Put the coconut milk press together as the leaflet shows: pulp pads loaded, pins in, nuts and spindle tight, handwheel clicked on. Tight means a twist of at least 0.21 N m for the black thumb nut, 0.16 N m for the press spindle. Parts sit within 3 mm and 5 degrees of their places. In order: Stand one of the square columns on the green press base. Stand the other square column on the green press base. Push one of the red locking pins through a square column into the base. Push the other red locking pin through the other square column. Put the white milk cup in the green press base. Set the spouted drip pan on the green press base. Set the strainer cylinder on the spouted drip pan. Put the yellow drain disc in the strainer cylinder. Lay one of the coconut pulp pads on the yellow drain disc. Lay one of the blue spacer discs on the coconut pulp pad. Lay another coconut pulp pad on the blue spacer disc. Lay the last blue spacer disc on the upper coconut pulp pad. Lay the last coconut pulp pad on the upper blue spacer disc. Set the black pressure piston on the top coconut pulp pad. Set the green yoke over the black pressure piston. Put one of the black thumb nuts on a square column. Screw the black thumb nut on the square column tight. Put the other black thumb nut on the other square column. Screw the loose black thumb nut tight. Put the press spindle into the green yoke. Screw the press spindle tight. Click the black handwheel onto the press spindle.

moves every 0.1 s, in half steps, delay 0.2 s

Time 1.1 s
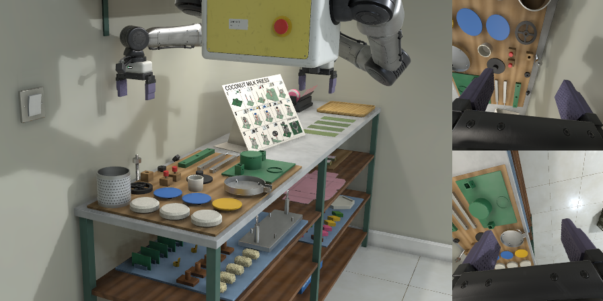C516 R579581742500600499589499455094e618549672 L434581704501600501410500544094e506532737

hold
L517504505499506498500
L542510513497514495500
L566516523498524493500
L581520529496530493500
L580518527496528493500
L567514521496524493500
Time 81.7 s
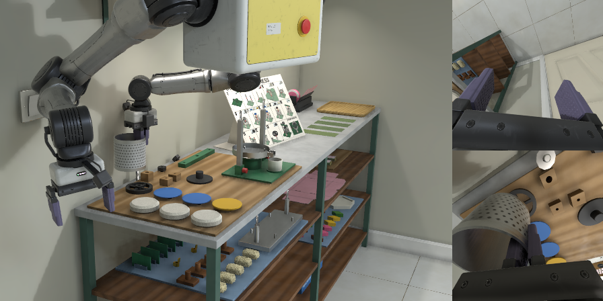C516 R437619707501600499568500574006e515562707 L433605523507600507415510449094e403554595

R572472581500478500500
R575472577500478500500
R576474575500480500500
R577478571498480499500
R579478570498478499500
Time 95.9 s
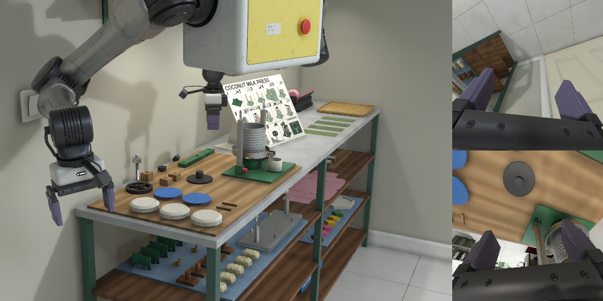C516 R491611729501600501493499600094e570544725 L432605523507600507415510449094e403554595

R475534407
R475536405
R475536407
R476538409
R478538408
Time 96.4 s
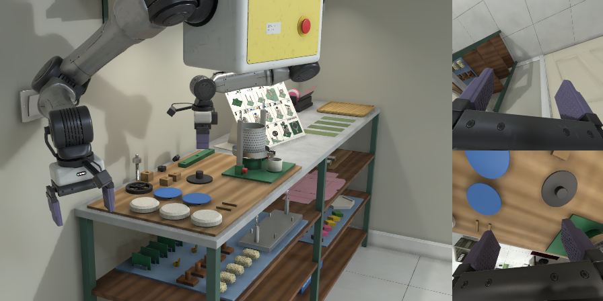C516 R484620703501600501493499600094e562555720 L432605523507600507415510449094e403554595

R479538406
R479540406
R478540408
R478540410e458540454
R475542411
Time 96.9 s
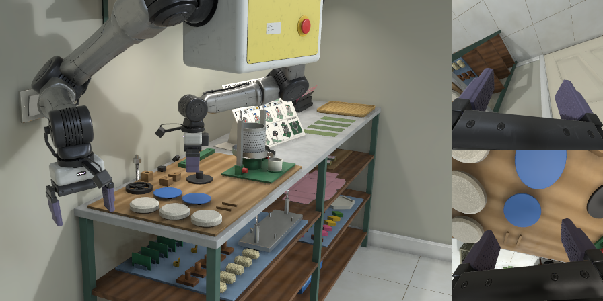C516 R478631677501600501493499600094e552569709 L432605523507600507415510449094e403554595

R474544411
R473542412
R475534428
R481526447
R488514474
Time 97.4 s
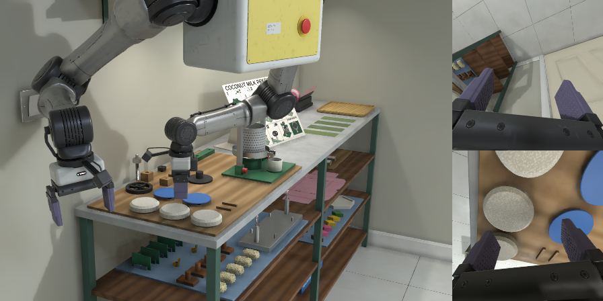C516 R471643653502600501493499600094e540580694 L432605523507600507415510449094e403554595

R496504493
hold
R502500501
R500504500
R494516498
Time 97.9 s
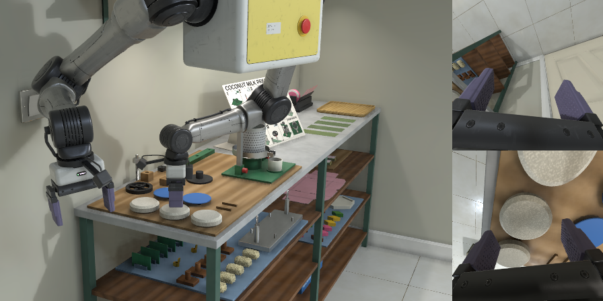C516 R469645648501600501493499600094e536583688 L432605523507600507415510449094e403554595

R490530497
R493538496
R496536499
R499528502
R499518502
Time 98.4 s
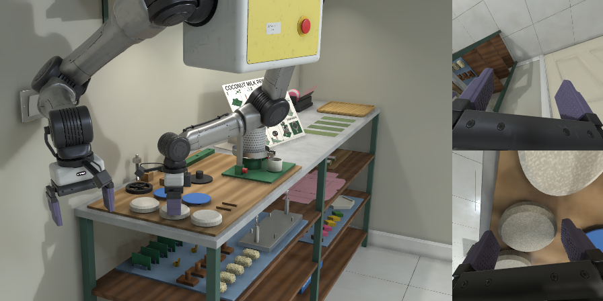C516 R467652647502600501493500600094e535584685 L432605523507600507415510449094e403554595

R500510500
hold
hold
R500500500500500500485
hold
hold
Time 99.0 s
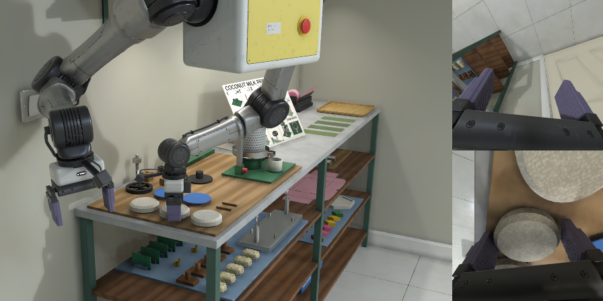C516 R467656647501600501493499600094e534585684 L432605523507600507415510449094e403554595

hold
hold
hold
R500496500
R500478500500500500490
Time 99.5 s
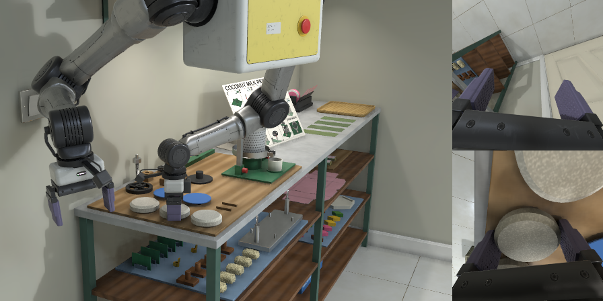C516 R467656647501600501493499600086e534585684 L432605523507600507415510449094e403554595

R498460499e501492519
R500454500e499490520
R499460502
R502476501
hold
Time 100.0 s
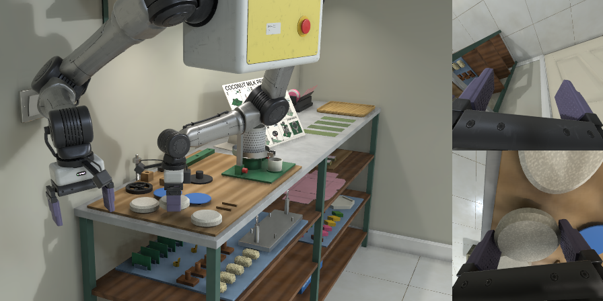C516 R467648647501600501493499600086e534583687 L432605523507600507415510449094e403554595

hold
hold
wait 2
R510486525
R521470555
R529460580
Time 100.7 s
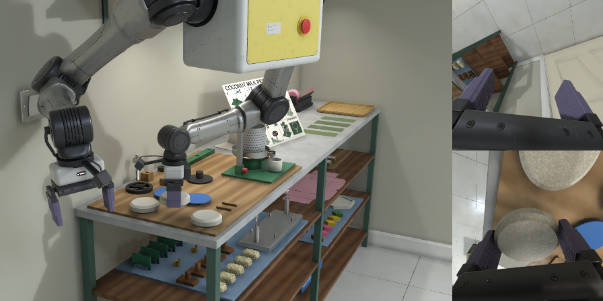C516 R467645647501600501493500600086e535583688 L432605523507600507415510449094e403554595

R531456589
R530454592
R525454595
R525454595
R525456595e540448554
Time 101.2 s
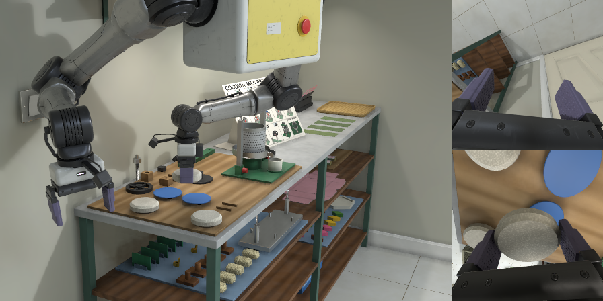C516 R475634670501600501493499600086e546575702 L432605523507600507415510449094e403554595

R525458595e539446549
R524460597e538450543
R524460597e538450537
R524460597e537450532
R524462599e536452530
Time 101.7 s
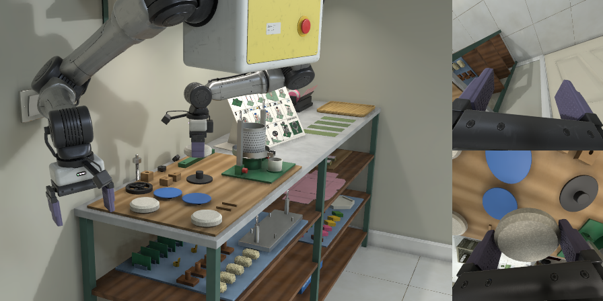C516 R482622697501600501493499600086e557561716 L432605523507600507415510449094e403554595

R526462600e532454527
R530462601
R532464599502500501500
R535468596
R538470594
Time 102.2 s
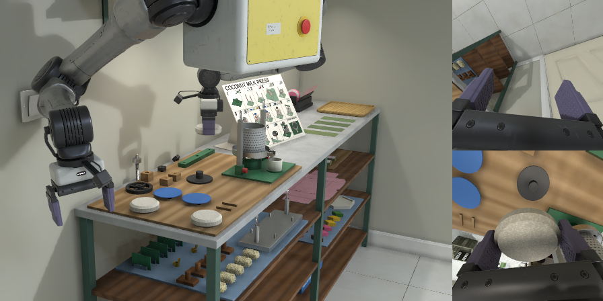C516 R490611725501600501493499600086e567548724 L432605523507600507415510449094e403554595

R541474595
R548476593
R562484586
R576494575
R586512551
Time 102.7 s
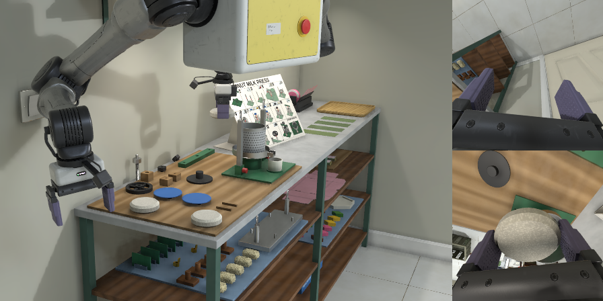C516 R502604751501600501493499600086e575538727 L432605523507600507415510449094e403554595

R591526525
R578534504
R558536490
R532532490
R512526495
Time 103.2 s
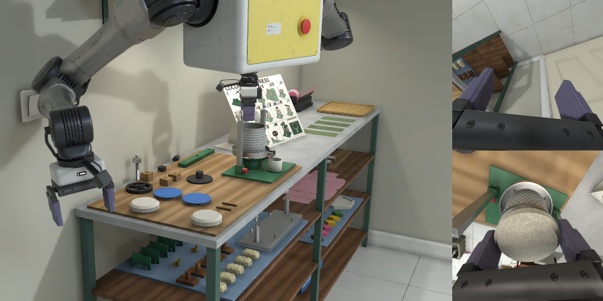C516 R524610759501600501493499600086e588531724 L433605523507600507415510449094e403554595

R502514499
R500504500
R500500500
hold
hold
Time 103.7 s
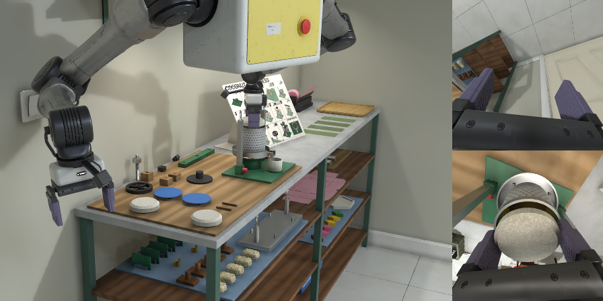C516 R527614758501600501493499600086e590532723 L432605523507600507415510449094e403554595

hold
R499504502
R499508502500500500514
R500506500
R500502500
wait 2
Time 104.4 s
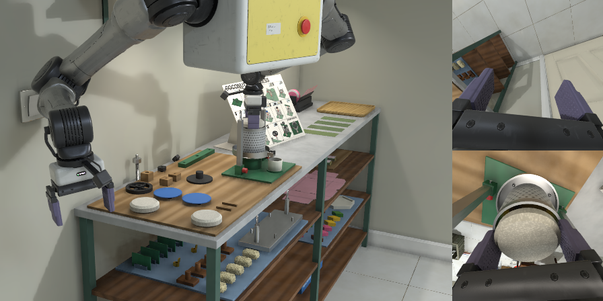C516 R527616758501600501493499600086e589533723 L432605523507600507415510449094e403554595

hold
R511482490
R521468474
R532472446
R534486418498500499500
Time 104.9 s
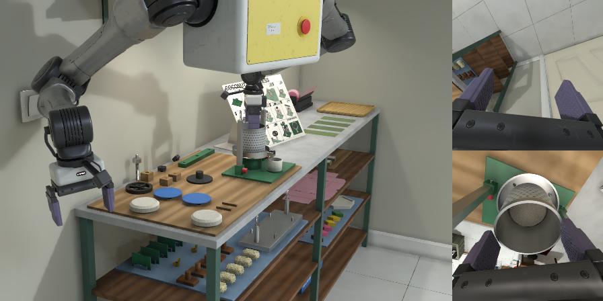C516 R527614757501600501493499600094e591531723 L432605523507600507415510449094e403554595

R521494402
R504500398
R487506398
R477510399
R467516403e481532501
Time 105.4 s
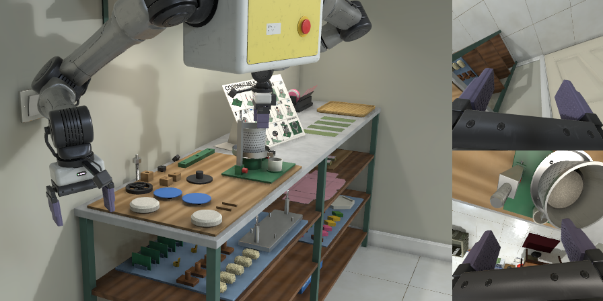C516 R533610736501600501493499600094e600523720 L432605523507600507415510449094e403554595

R460520407
R455522410
R453528409
R450532415
R446536422
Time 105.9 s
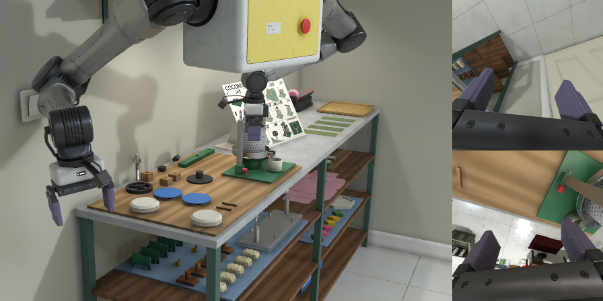C516 R524615709502600501493499600094e595533720 L432605523507600507415510449094e403554595

R442540427
R439546431
R437552438
R435558446
R435566456e430560467
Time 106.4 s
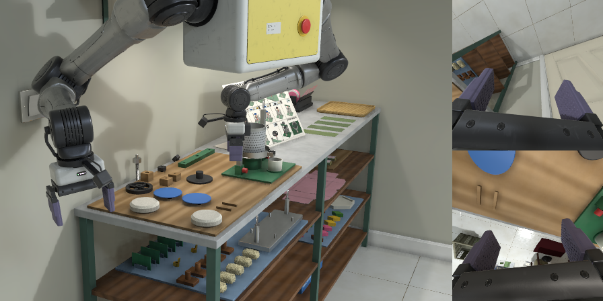C516 R509625688502600501493499600094e580555714 L432605523507600507415510449094e403554595

R438568468
R449560483
R463548490
R480526497
hold
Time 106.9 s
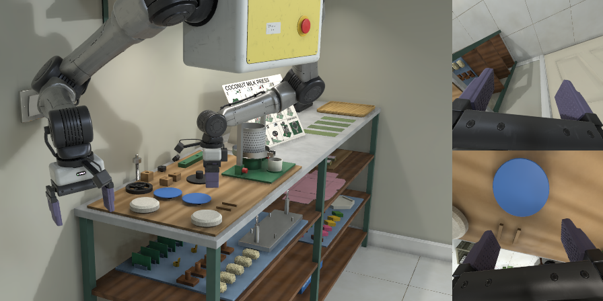C516 R492643677502600501493499600094e563571705 L432605523507600507415510449094e403554595

hold
hold
R500520500
R500540500
R496544499
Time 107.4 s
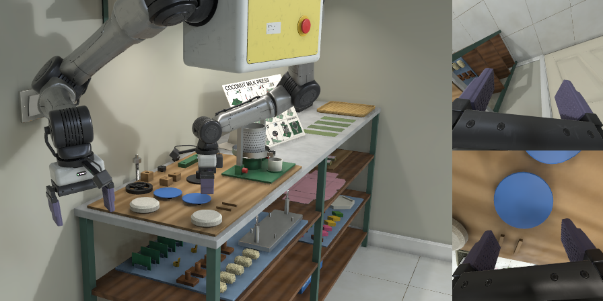C516 R490646677502600501493499600094e560573704 L432605523507600507415510449094e403554595

R488536499
R474522497
R466508497
R468502498
R477502500
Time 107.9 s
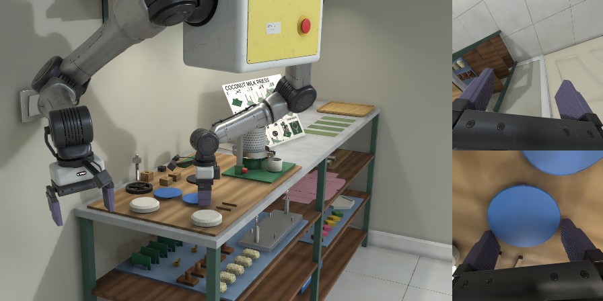C516 R487656676502600501493499600094e556576700 L433605523507600507415510449094e403554595

R490500499
hold
hold
R500500500500502500488
hold
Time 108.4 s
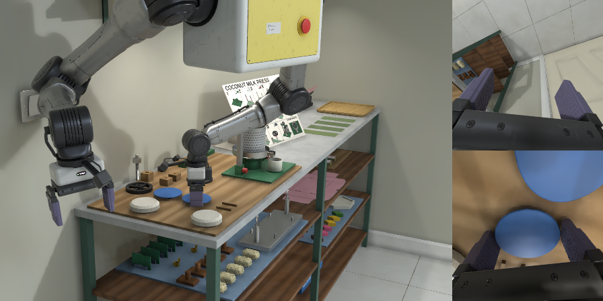C516 R481656676502600501493499600094e551577698 L432605523507600507415510449094e403554595

hold
hold
R500498500
R500484500
R500466500500500500490
